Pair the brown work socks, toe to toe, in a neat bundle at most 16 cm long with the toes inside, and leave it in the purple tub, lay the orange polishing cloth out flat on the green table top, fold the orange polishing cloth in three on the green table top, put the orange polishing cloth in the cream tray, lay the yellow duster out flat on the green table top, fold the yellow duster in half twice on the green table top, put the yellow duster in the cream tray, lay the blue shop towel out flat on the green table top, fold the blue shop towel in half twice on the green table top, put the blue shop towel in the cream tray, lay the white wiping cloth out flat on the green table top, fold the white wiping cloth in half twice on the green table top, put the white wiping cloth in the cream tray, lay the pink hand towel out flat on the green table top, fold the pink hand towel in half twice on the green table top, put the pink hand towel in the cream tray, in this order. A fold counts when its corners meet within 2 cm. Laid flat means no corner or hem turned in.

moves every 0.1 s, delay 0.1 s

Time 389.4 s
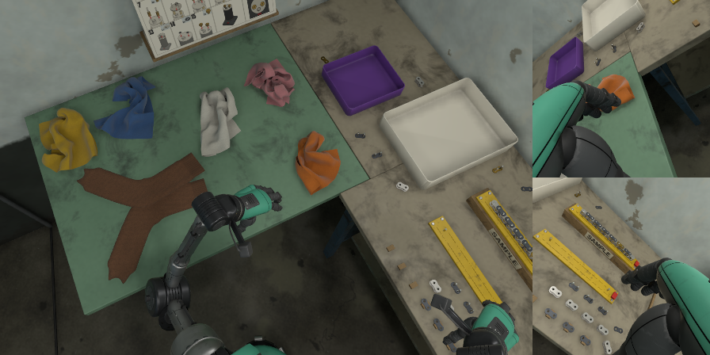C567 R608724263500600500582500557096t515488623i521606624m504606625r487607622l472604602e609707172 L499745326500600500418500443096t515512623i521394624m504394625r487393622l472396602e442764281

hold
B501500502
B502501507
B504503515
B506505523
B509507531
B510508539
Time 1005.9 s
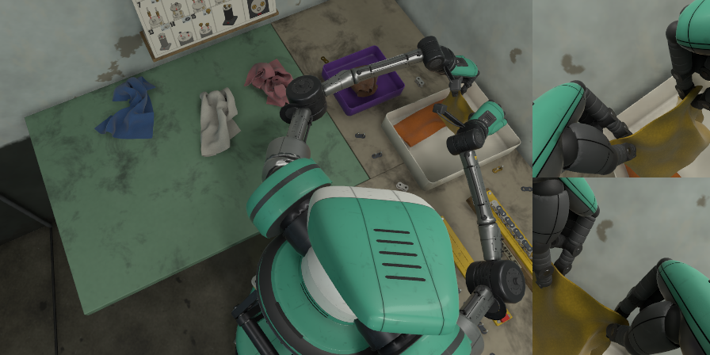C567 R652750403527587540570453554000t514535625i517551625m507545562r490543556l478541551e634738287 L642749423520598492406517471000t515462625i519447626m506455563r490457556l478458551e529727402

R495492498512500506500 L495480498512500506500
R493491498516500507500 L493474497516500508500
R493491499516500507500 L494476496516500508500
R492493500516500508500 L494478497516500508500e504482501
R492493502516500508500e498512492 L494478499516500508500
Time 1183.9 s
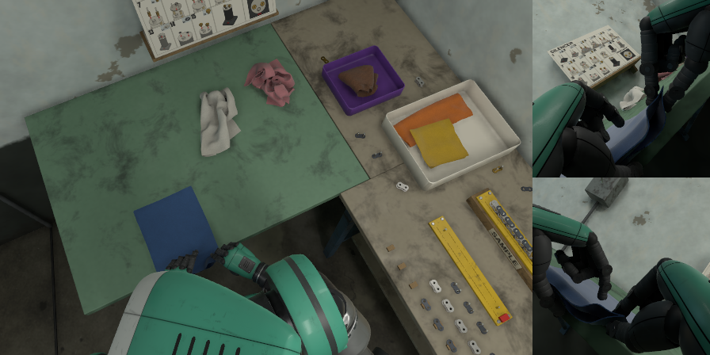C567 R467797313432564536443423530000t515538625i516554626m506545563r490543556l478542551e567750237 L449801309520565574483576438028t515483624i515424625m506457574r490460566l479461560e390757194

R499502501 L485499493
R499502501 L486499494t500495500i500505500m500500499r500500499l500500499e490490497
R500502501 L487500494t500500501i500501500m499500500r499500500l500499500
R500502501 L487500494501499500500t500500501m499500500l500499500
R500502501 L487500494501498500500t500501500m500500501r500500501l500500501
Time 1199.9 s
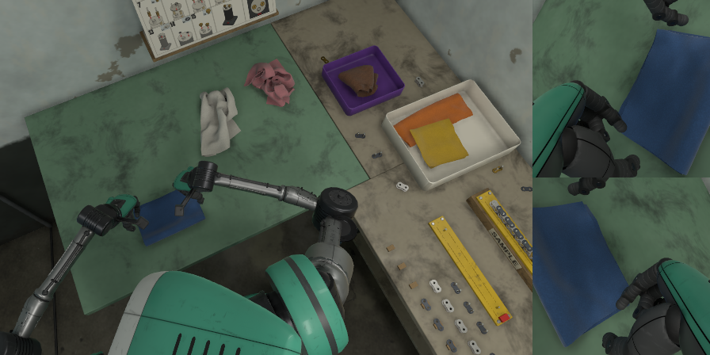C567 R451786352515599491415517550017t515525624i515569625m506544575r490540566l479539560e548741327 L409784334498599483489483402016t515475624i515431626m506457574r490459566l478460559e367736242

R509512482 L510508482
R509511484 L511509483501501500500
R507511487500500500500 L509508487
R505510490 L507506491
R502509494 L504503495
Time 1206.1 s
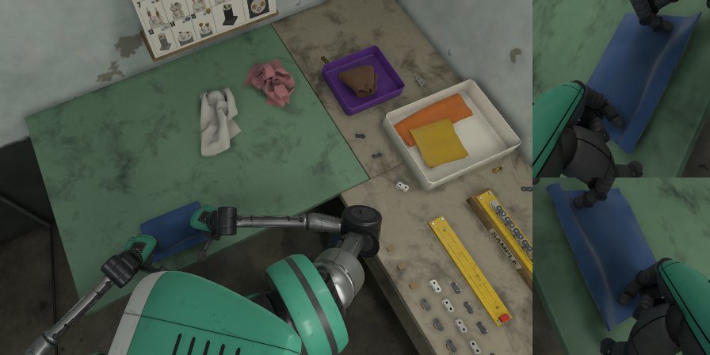C567 R461798329511599494413513548026t515519624i515575625m506544575r490540566l479539560e562742318 L422797310498599488488487402026t515482624i515425625m506457574r490459566l478460559e366740225

R508502484 L508503482
R508501485 L508503483
R507501485 L507503484
R507501486 L507503485
R506501487i500500501 L506502485
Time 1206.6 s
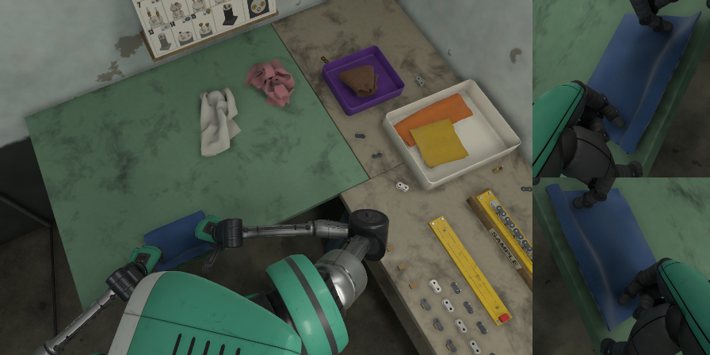C567 R465798321511599494413513548026t515519624i515575625m506544575r490540566l479539560e566742315 L426797303498599487488487402026t515482624i515426625m506457574r490459566l478460559e366740221

R506501488 L506503486i500500501
R506501490 L505503488
R506502492 L504503491e499498498
R504502494 L504503492i501501500
R503502495i501498500 L502503494
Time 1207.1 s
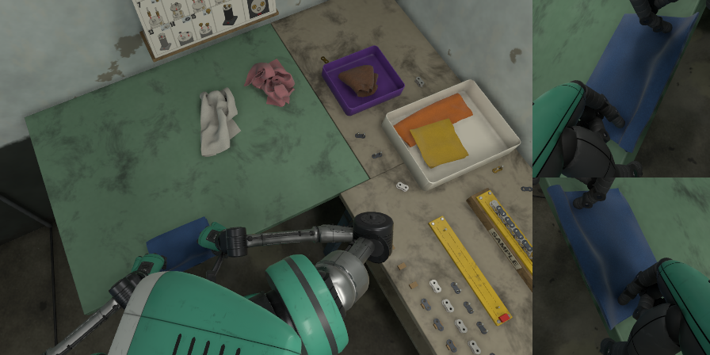C567 R467798317511599494413513548027t515519624i515576626m506544575r490540566l479539560e568741314 L428797298498599488488487402027t515482624i515424626m506457574r490459566l478460559e366739219

L501503496i501501499
Ri501498499
L500503498
Li500501500
hold
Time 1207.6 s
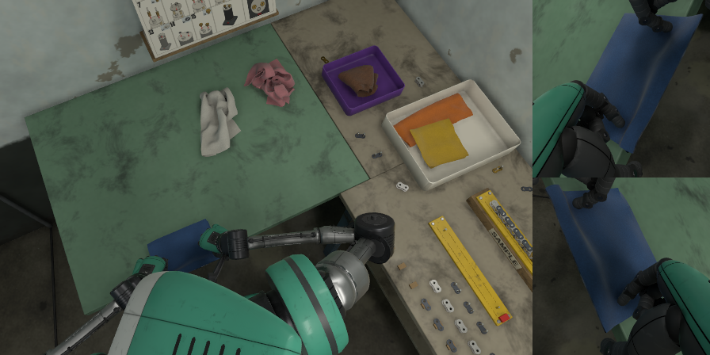C567 R468798316512599493413513548026t515519624i515575625m506544575r490540566l479539560e568741314 L429797297498599487487487402026t515482624i515425625m506457574r490459566l478460559e366739219

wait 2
R501501498 L501503496i500501501
R501501497i500500501 L502503495
R502501497 L502503494
R502501497500500500500 L501503494499500500500
R502499498501500501500 L501501495500500500500
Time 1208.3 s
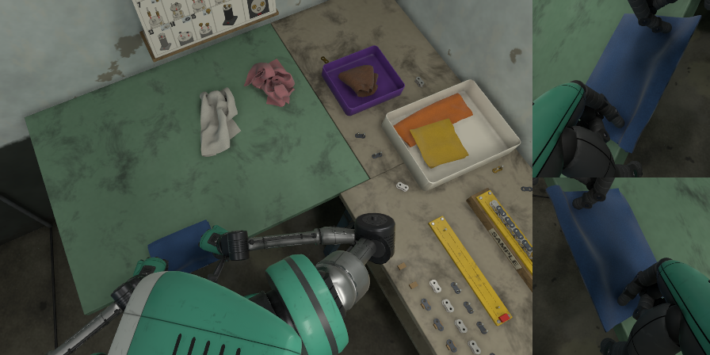C567 R468798315511599494413513548026t515519624i515575626m506544575r490540566l479539560e569741313 L429797295498599488488488402027t515482624i515424626m506457574r490459566l478460559e366739218

R502497498502500503500 L501498497502500499500i501502500
R501493499502500504500 L500495498504500499500
R501491499502500504500 L500492499505500499500
R500491500502500504500 L500492499505500500500
R501494500503500505500e507492500 L500494500505500499500i499499500
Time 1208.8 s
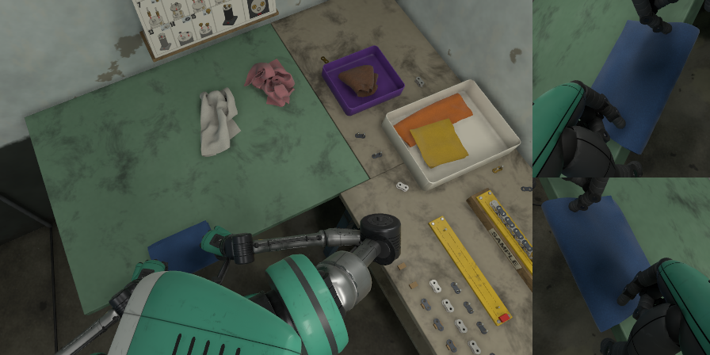C567 R468795314505600497413506549026t515519624i515575626m506544575r490540566l479539560e572738312 L430795295499600494488494401026t515482624i516426626m506457574r490459566l478460559e365737215

R501497499505502509500 L500497499510498499500
R502500497507505512500i500501500 L500499498514495498500
R502501495508506515500 L502501495517495498500
R502503494509505516500 L503502494518495497500
R502504493509505515500 L504504494518495497500
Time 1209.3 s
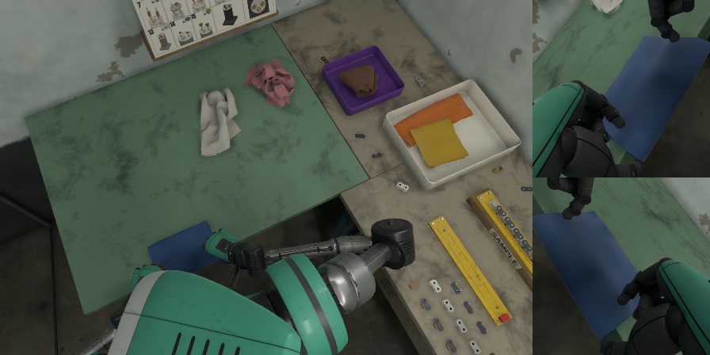C567 R468794313484598509418482554026t515519624i515576626m506544575r490540566l479539560e579735306 L430794294502598518494518402026t515482624i515425626m506457574r490459566l478460559e365735205

R501505493509505515500t501499500 L504505495517494498500i500499500
R500505494509505515500 L504506496517495498500
R500506494509505516500t500499500 L505506496518495498500
R500506495509505516500 L504505497518495498500
R500506495509506515500t500499500i500501500 L504505497518495498500t500501500e512511491
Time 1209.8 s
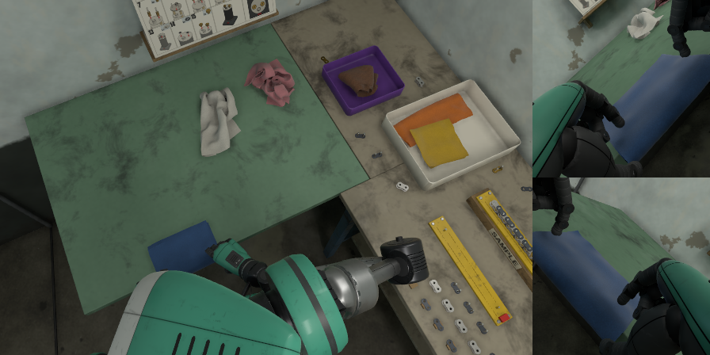C567 R468797311461588525431454556027t515518624i515576626m506544575r490540566l479539560e584737296 L432796293503589546504546411027t515482624i515424626m506457574r490459566l478460559e370739196

R499506497509506514500 L504506499517495498500
R498507498509505513500 L504507500516495499500i500499500
R497508499509505512500 L503508502515494500500
R497508499509505511500 L503508502514494500500t500501500
R496507499509505511500 L503507503514495500500
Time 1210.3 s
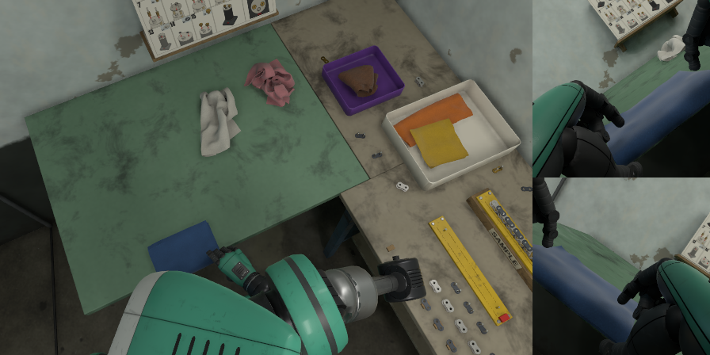C567 R466800310446573542449432553028t515517624i515577626m506544575r490540566l479539560e581745287 L434799294498573568512568428028t514483624i515423626m506457574r490459566l478460559e377746194

R496505499508505511500 L503506503513496500500
R495503502505503508500 L501503504509497500500
R494501504 L500501506
R493500508 L498500510
R493500509 L497500512
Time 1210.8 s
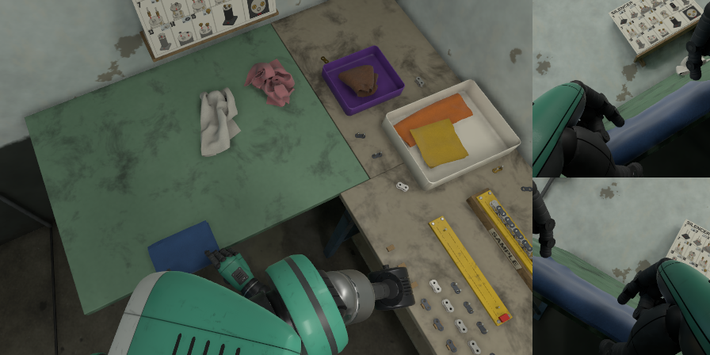C567 R463801312440563549459423549028t515517624i515577626m506544575r490540566l479539560e577750284 L434801297495564577515577438029t514483624i515423626m506457574r490459566l478460559e382751196

R492499511 L497500513
R492499511 L497500513
R495499507 L497500509
hold
hold
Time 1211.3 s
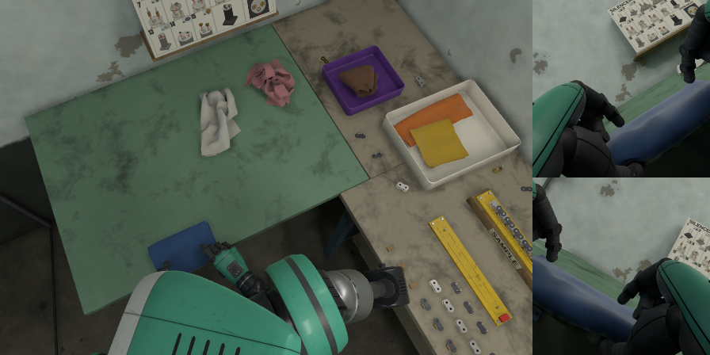C567 R460801316440564549459423549029t515517624i515577626m506544575r490540566l479539560e575752285 L433801302495564577515577437029t515484624i515423626m506457574r490459566l478460559e382752198

Lt501500500
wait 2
Lt500499500
Rt500502500i500498500 L500499500t500497500i500502500
R499498500 L500497500t500495499i501506499m500500499r500500499
R498496500t500503500i500497500 L499495501t499498500i500503500m500499500r500501500
R498495500t500505499i500495499m500500499l500500499 L499495501t499497500i500503500
R499495499t500502500i500497500m500499500l500499500 L499496501t500493499i501506499m500500498r500500498l501500499
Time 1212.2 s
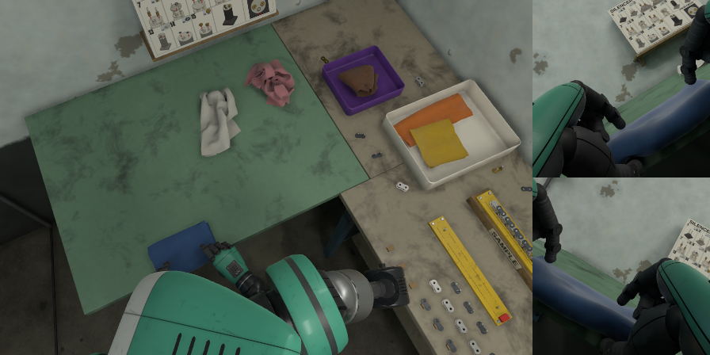C567 R460800315440564549459423549025t515519625i515574626m506544574r490540566l479539560e575752285 L433799302495564577515577437025t515481624i515427626m506456574r490460566l478460559e382752198

Rt500502500i500497500 L500497500t499500500i500501500m500501500r500499500l500501500
R501497500t500506499i500493499m500500498r500501498l500500498 L500497499t500497499i500504499r500499500
R501498500t499500500i500499500m500501500r500501500l500501500 Lt499500500i499499500m500500501r500500501l500500501
R501498499t500504499i500496499m500501500r500500499 L501498498t500498500i500502500
Rt499501500i499502500m500500501r500500501l500500501 Lt500494499i500505499m500499499r500500498l501500499
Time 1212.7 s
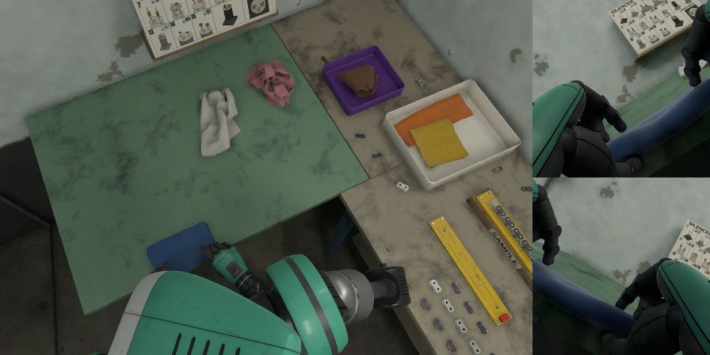C567 R460798315440564549459423549019t515522624i516569625m506544573r490541565l479539559e576751285 L433798302495564577515577437020t515478624i515431625m507457574r490460566l479461559e381751197

Lt500489498i501510498m500500497r500500497l501500497
Rr500500501 Lt500501500i500499500m500500501r500500501l500500501
Lt499504501i499494501r500500502l500500502
Lt500505502
hold
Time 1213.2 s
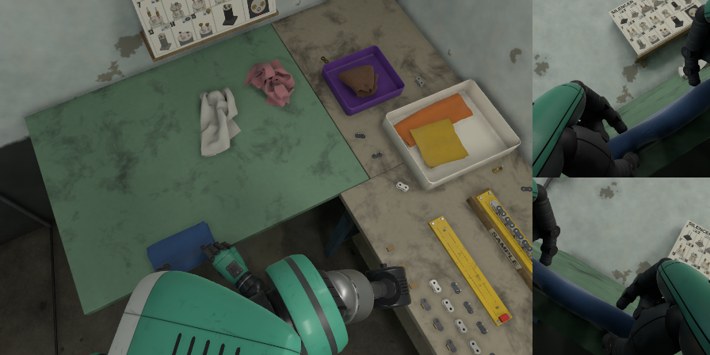C567 R460798315440564549459423549018t515524624i515570625m506544574r490540566l479539560e576751285 L433798301495564577515577437017t515476624i515431625m507457574r490460566l479461560e381751197

hold
R501500499503501502500t500501500i500499500 L500500499503500500500t500498500i500501501
R502501498505501503500t500503500i500498500r500500499 L500501497506500501500t500495499i500501500l500500499
R502501497506500504500t501507499i501493499m500500498r500500498l500500498 L501501497507500501500t500490498i501507499m500500498r500500498l500500498
R502501498505500504500t500503500i500497500m500500501r500499500l501500500 L501500497506500501500t500495500i500505500m499500500r500501500l500500499
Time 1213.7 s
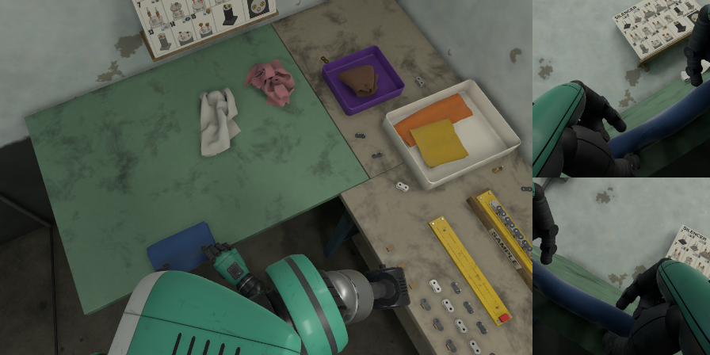C567 R461798314439559553462419545014t515527624i515567625m506543573r490540565l479539559e575752285 L433798301495559581514580442012t515472624i515432625m507457574r490460566l479461559e382752197

R501501498504500503500t500503501i500497501m500500501r500500501l500500501 Lr500500501l500500501
R501501499i500498501l500500501 L500501499502500501500t500499501i500503501m500500501r500500501
R501501499t500503500i500495500 Lt500497500i500505500
R501501499t500505500i501495500 Lt500499500i500503500
R501501499t500504499i500496499 Lt500494498i501507498m500500499r500500499l500500499
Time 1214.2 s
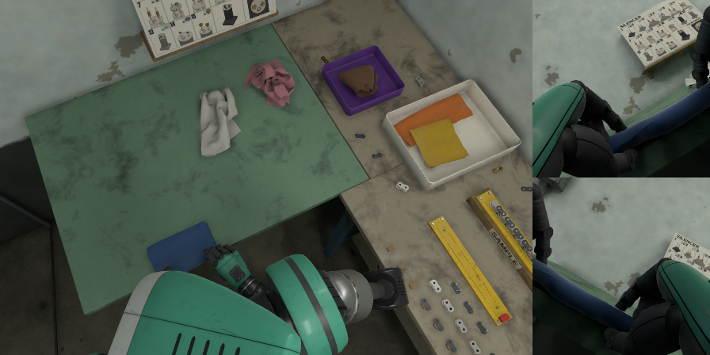C567 R461799314437555555464417542006t515531624i516561626m507543574r490540566l479539560e575753284 L433798300494556583513583445006t515468624i515439626m506457574r490460566l479461560e383753198

Rt500508498i501492498m500500498r500500498l500500498 Lt501490497i502510497m500500497r500500497l501500497
Rt501512496i502488496m500500497r500500497
Rt501511497m500500497r500500497l501500497 Lt500494499i500503499m500500497r500500497l501500497
Rm500500497r500500497 Lm500500497r500500497
Rm500500497r500500497l501501497 Lm500500497r500500497l500500498
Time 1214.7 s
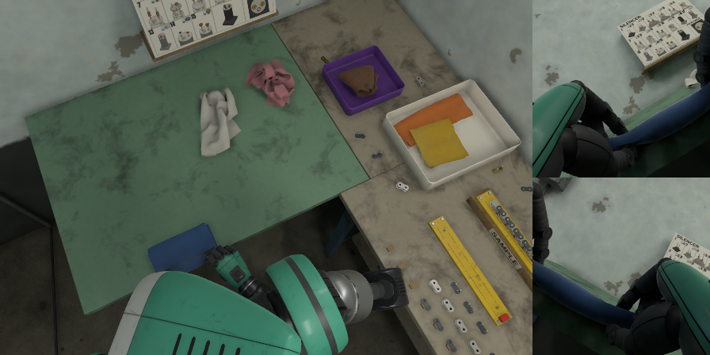C567 R461799314437555555464417542000t515535624i517557625m507544571r490540563l479539557e575752284 L433798300494556583514583445000t516465624i516444624m506457570r490460562l479461556e383753197

Rm500500497r500500497 Li500503499m500500497l500499498
Rm500500497r500500497l500500498 Lt500494498r500499498
Rm500500497r500500497l500500498 Ll500499499
Rm500500497l500500498 Lr500499499
Rm500500497r500501498l500501498
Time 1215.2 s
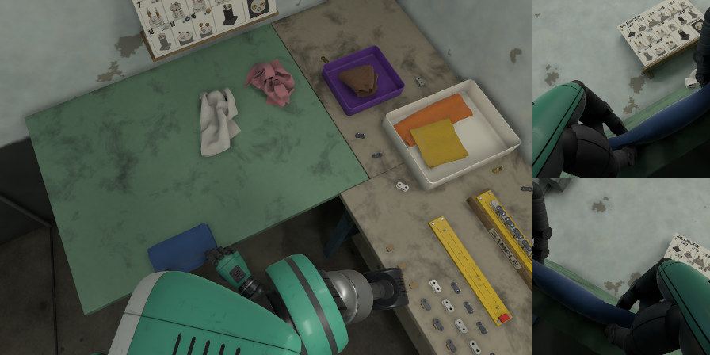C567 R461799314437555555464417543000t515535624i517557625m507544566r490540558l479540553e575752284 L433798300494556583514583445000t516465624i516444624m507456567r490459559l479460554e383753197

hold
Rm500501498l500501499
Rr499501499l500501499
R500498501499500500500 L499497501499500500500
R499495502497500499500r499501499 L499494502497500499500
R498491503496500497500r500502499 L498491504495500499500
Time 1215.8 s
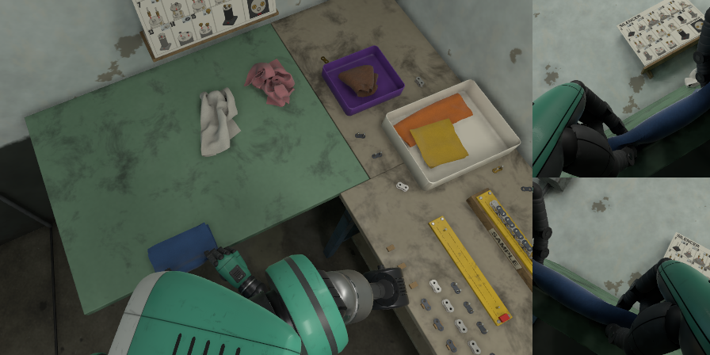C567 R461798314437556554464418544001t515535624i517557625m507545563r490542556l478542551e575752285 L433797301494557582514582444000t515464623i516444624m507456567r490459559l479460554e382752197

R498489504496500497500 L498489504494500499500i500504499
R498488505496500497500r500501500 L497488505494500499500t500496499i500502499m500499499r499499499l500500499
R498487506496500497500 L497487506494500498500t500497500i500501500
R496486508496500496500 L497485508493500498500
R495485509496501496500 L495483510491499498500r500500501l500500501
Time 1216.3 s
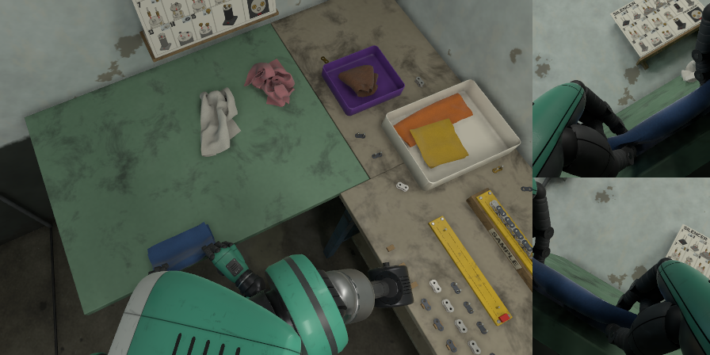C567 R460793316441564549459424550001t515535624i517557625m507545563r490543556l478542551e578749286 L432792303496566575516574435000t515464624i516443625m507455566r490458558l478460553e379749197

R494483511496502495500 L494482512489499498500t500496499i500503499
R493481512496502495500e499498507 L493481514488499497500m500501501
R493480514496502495500 L493480515488499497500
R492480516496502495500 L492480516488499497500
R492481516496502495500 L492481517488499497500e489496519
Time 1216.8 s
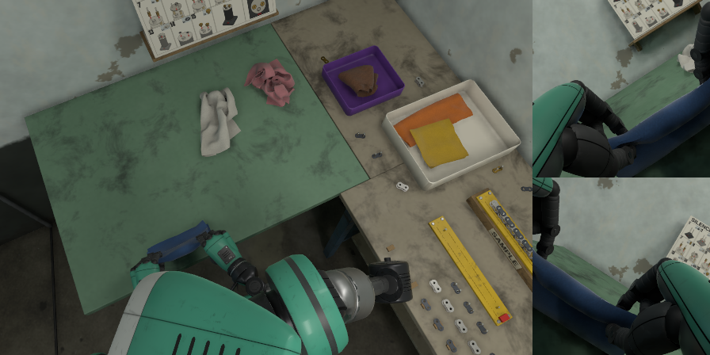C567 R457784323448572546454431556001t516535624i517557624m507545563r490543556l478542551e577749289 L428783310498580560521559422000t515464624i516443625m507456567r490458560l478459554e375747200

R491481516496503495500 L491481517488499497500t500496499i500504499
R491482516496503495500 L491481517488498497500t500494499i501505499m500499499r500500499l501500499
R490482517497503495500 L491481518488498498500t500493498i501506498m500499498r500499498
R490481518497503495500 L492481519489498498500t500492497i501508497m500500497l500499498
R490480519497504495500 L491481520489498498500t500493498i501507498m500500498r500499498
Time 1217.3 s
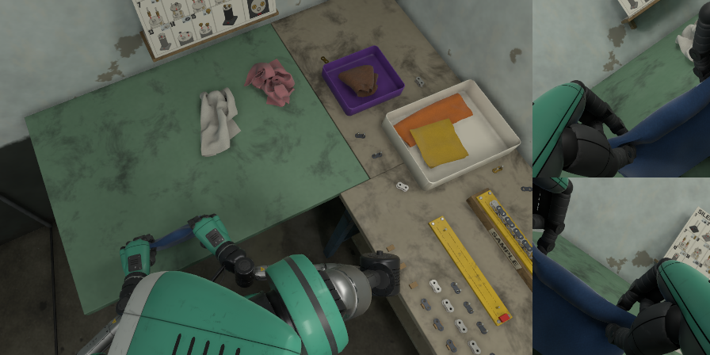C567 R452775331457579544452439563001t516535624i517556624m507545563r490543556l478542551e571752294 L424774318501590543525542413000t515463624i516444625m507456565r490458558l479459553e372746213

R490480519497503495500 L491480521489498498500i501505499
R490480520498503496500 L490479521490498498500t500495498i500504499
R489479521499503497500 L490478522492498499500t501493498i501506498m500500501r500500501l501500501
R489478522499503497500 L489479523492498499500t501495499i501505499
R489479522499503497500e476503521 L488479523492498499500t500495499r500501501l501501501
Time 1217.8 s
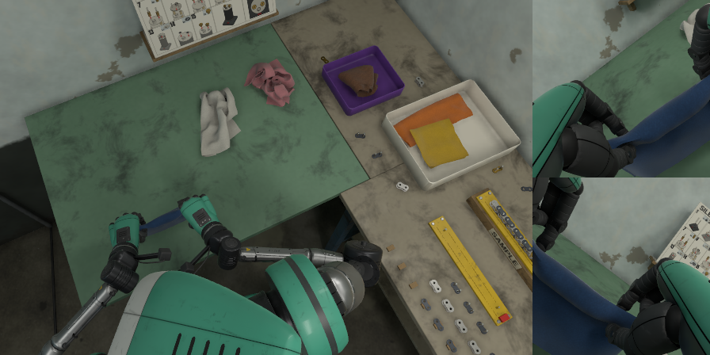C567 R447765341465583543451444567001t516535624i517556624m507545563r490543556l478542551e560756302 L419764328502596528530526408000t515463624i516444625m507456565r490457558l479459553e372746229

R489480522499503497500 L488480523493498500500i500504499m500500501r500501501e500492534
R489482520500503497500 L490481521494498500500t500494498i500505498l500501501
R491483518 L491482519m500500501
R492484517500501499500 L492484517499499500500
R492485516500501500500 L492485516499499501500
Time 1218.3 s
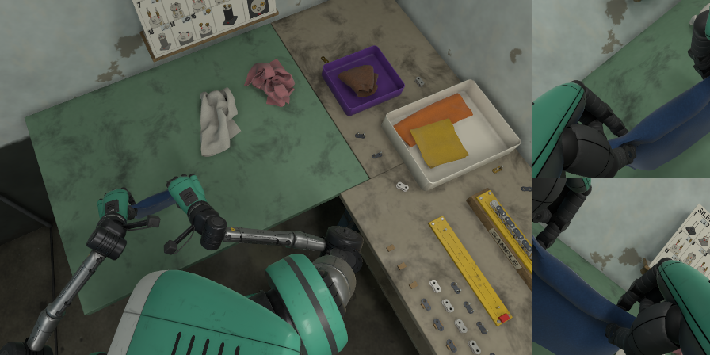C567 R442756351470585544452447570001t516535624i517556624m507545563r490543556l478542551e549756310 L414755338502598520532518407000t515463624i516444625m507456566r490458559l478460554e372743242

R492486516 L492486516
R493488515501501500500 L492487516
R493488514501501499500 L493489514500499500500m500500501
R493489513 L494490513
R495492509500501500500 L495491510500499501500
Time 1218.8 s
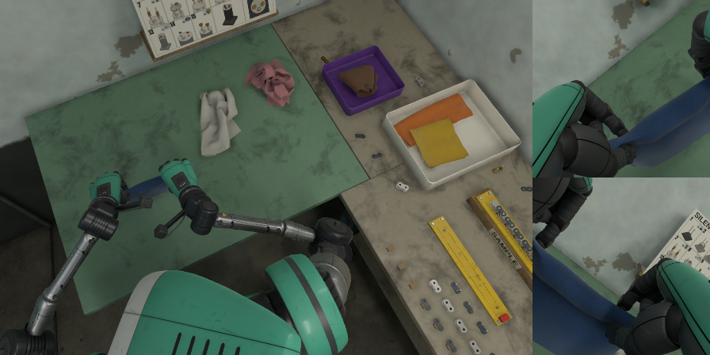C567 R438750359472585545452447570001t516535624i517556624m507545563r490543556l478542551e542755315 L410749346501598518533517407000t515463624i516444625m507456567r490458559l478460554e373740249

R498496505
hold
R500499500
hold
L500500500
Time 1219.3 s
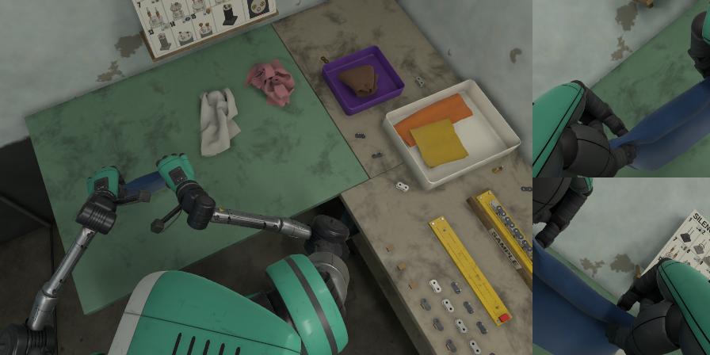C567 R437749360472585545453447570001t516535624i517556624m507545563r490543556l478542551e541755316 L410748347501598518533517407000t515463624i516444625m507456567r490458559l478460554e373740251

hold
hold
hold
hold
hold
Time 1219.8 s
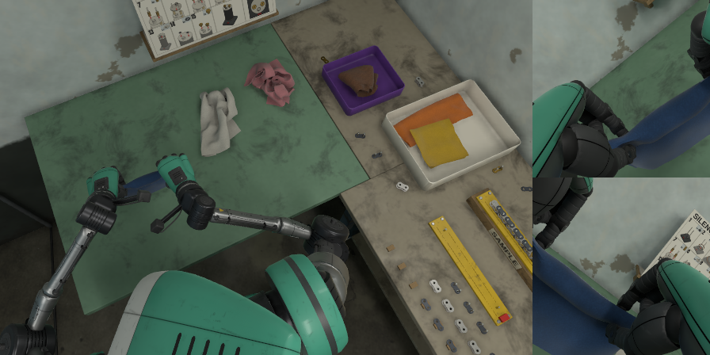C567 R437749360472585545453447570001t515535624i517556624m507545563r490543556l478542551e541755316 L410748347501598518533517407000t515463624i516444625m507456567r490458559l478460554e373740251

hold
hold
hold
hold
hold
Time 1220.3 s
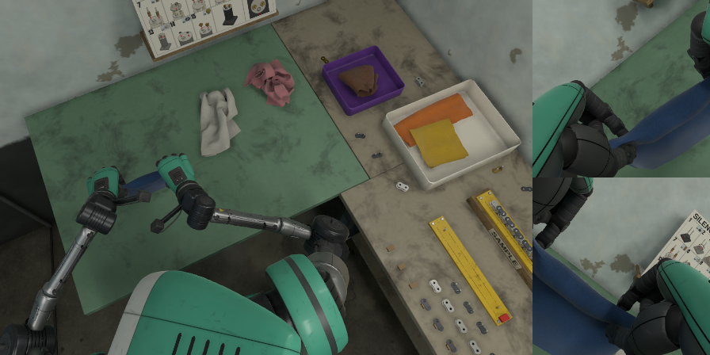C567 R437749360472585545453447570001t515535624i517556624m507545563r490543556l478542551e541755316 L410748347501598518533517407000t515463624i516444625m507456567r490458559l478460554e373740251

hold
hold
hold
B500500499
B502498494
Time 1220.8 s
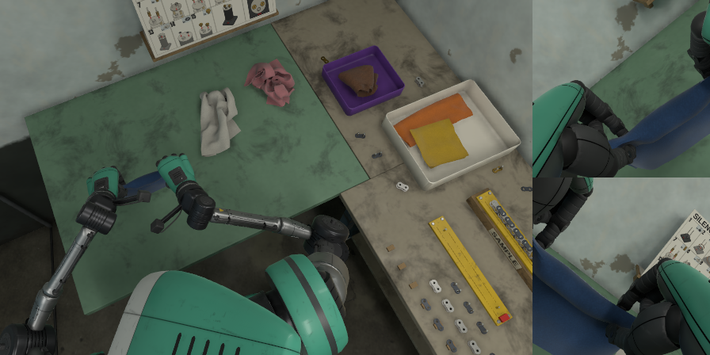C567 R437749360472585545453447570001t515535624i517556624m507545563r490543556l478542551e541755316 L410748347501598518533517407000t515463624i516444625m507456567r490458559l478460554e373740251

B504496487
B506494478
L501500502499500500500 B508493470
B511490463
B513488456
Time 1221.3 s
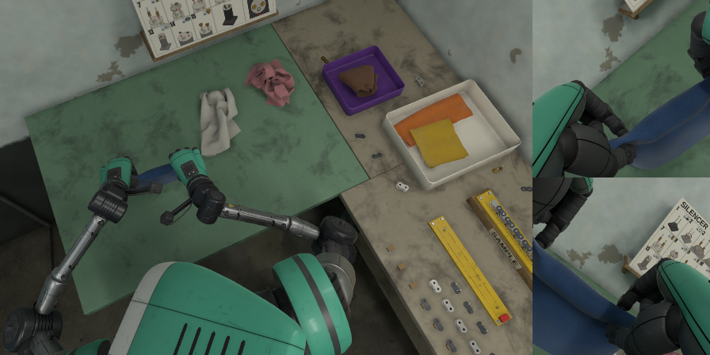C567 R449749367476585547459447574001t515535624i517556624m507545563r490543556l478542551e549755315 L420748357502598518526517405000t515463624i516444625m507456567r490458559l478460554e376740264

Rt501510497 B514486448
B516484441
B518482435
B519481430
B520480425
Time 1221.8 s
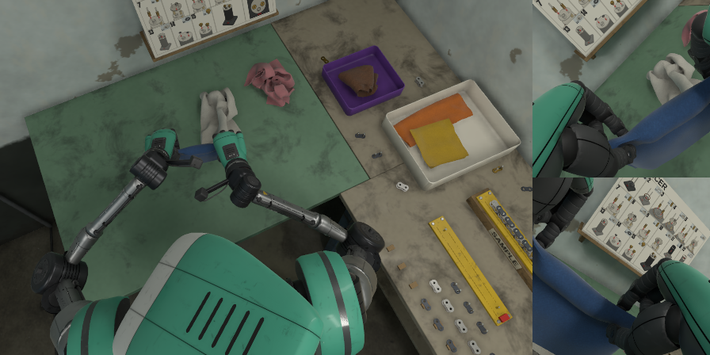C567 R480749382486585551475447581001t515535624i517556624m507545563r490543556l478542551e567755310 L450748378506598517505517402000t515463624i516444625m507456567r490458559l478460554e388740296

B521478421
B523477417
B523476413
B524475411
B524474410
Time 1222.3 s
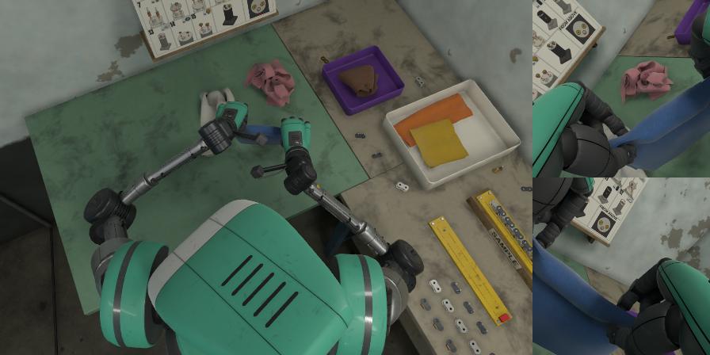C567 R528749391501585553500447585000t514535624i517556624m507545563r490543556l478542551e590755296 L497748396510598514477516404000t516463624i516444625m507456567r490458559l478460554e414740335

B524475410
B524475409
B524475410
B524475411
B523476413
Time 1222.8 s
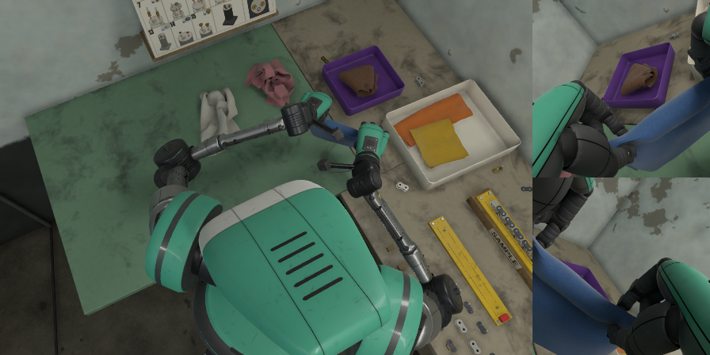C567 R579749384518585550526447581000t514535624i517556624m507545563r490543556l478542551e609755275 L552748398514598510448516416000t516463624i516444625m507456567r490458559l478460554e454740367

B523477416
B521478420
B520479425
B519480429
B518482435
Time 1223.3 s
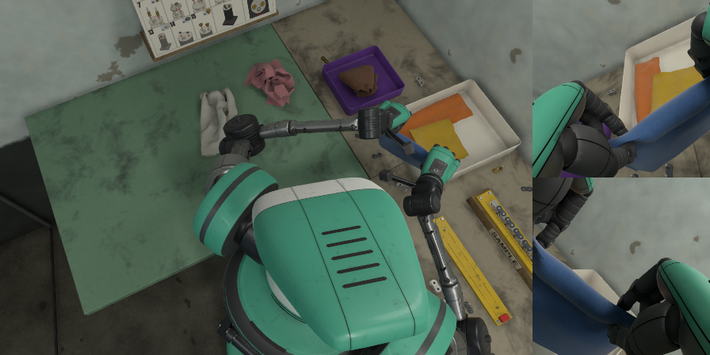C567 R621749365531585544547447570000t514535624i517556624m507545563r490543556l478542551e620755252 L599748386517598506427516434000t516463624i516444625m507456567r490458559l478460554e496740383

B516484440
B515486447
B513488454
B511490462
B509492469
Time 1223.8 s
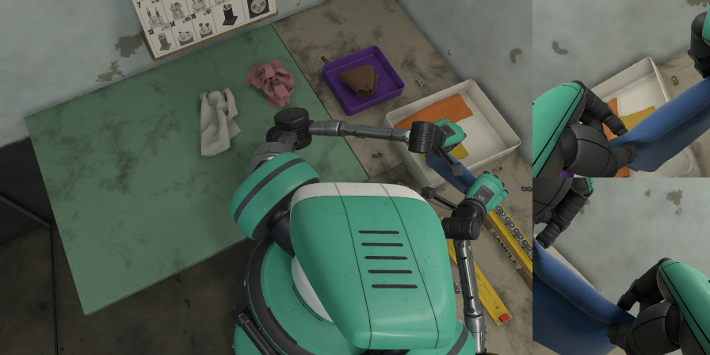C567 R645749347538585537559447561000t514535624i517556624m507545563r490543556l478542551e623755237 L627748372517598503416516448000t516463624i516444625m507456567r490458559l478460554e525740387

B507494477
B504496485
hold
hold
hold
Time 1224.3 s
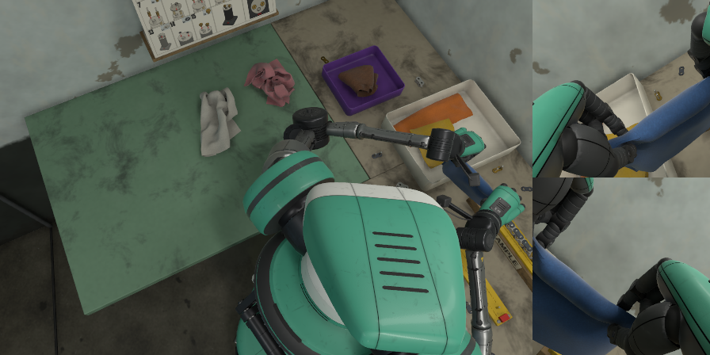C567 R650749342540585535562447558000t514535624i517556624m507545563r490543556l478542551e624755232 L633748367518598502414516452000t516463624i516444625m507456567r490458559l478460554e532740387

hold
hold
hold
hold
hold
hold
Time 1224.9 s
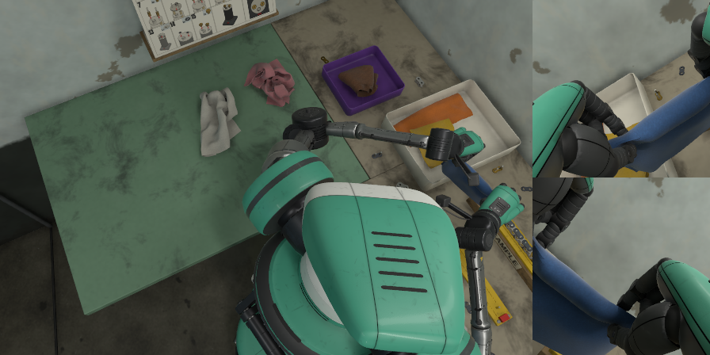C567 R650749342540585535562447558000t514535624i517556624m507545563r490543556l478542551e624755232 L633748367518598502414517452000t516463624i516444625m507456567r490458559l478460554e532740387

hold
hold
R503500511500501500500 L504500512500501500500
R506500523 L507500524500502500500
R508500531500502500500 L510500532500502500500
R508500531500502500500 L510501532500502500500m500500499
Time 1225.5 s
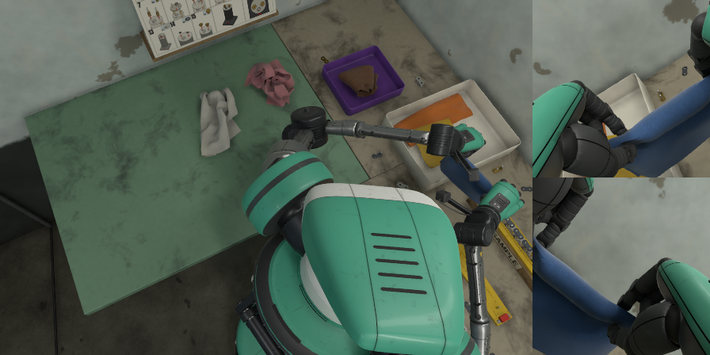C567 R652749348540585535562447557000t514535624i517556624m507545563r490543556l478542551e624756240 L635748373518598502413516453000t516463624i516444625m507456567r490458559l478460554e531738388

R508500530500502500500 L511500532500502499500
R508499529500502500500 L510500531500502499500
R508499529500502500500 L510499531500502499500
R508499529500502499500 L509500531500502500500t499493498i501507498
R509500530500502499500 L509500531500502500500t499494499i501506499r500500499l500499499
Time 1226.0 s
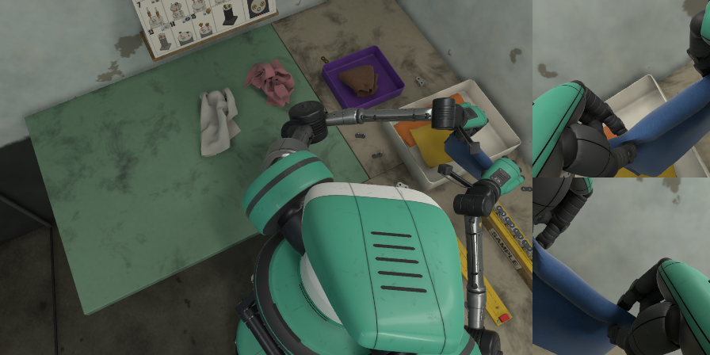C567 R656749363541585533565447555000t513535624i517556624m507545563r490543556l478542551e623754256 L640748389518598501412517456000t516463624i516444625m507456566r490458559l478460554e531736390

R509500530501502500500e500490528 L510500530501502499500t499493498i501507498m500500499
R508499530501502500500 L510500530501502499500t500492497i502508497r500499499
R508499529501503500500 L510500530500502499500t500490497i502510497m500500498r500499498l500500499
R507499529 L510499531500502500500t500489496i502511496m500500498
R508500529500502500500 L509500531500502500500t500488496i502512495l500499499
